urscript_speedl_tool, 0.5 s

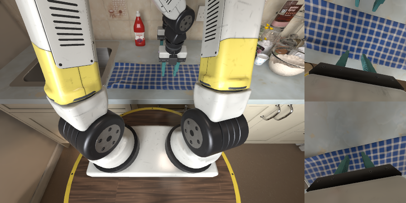R 82 399 660, 0 100 0, 100 0 0, 46. L 83 399 490, 0 98 18, 100 0 0, 46. Head 0 52. Camera 1395, 0 79 61, 100 0 0

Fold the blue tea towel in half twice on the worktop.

speedl(in_tool([0.001, 0.012, 0.126, 0.00, -0.01, 0.09]), a=5) # right
rq_move(149) # right
speedl(in_tool([-0.027, -0.009, 0.120, -0.01, -0.01, 0.08]), a=5) # left
rq_move(148) # left
set_head([0.00, 0.00])
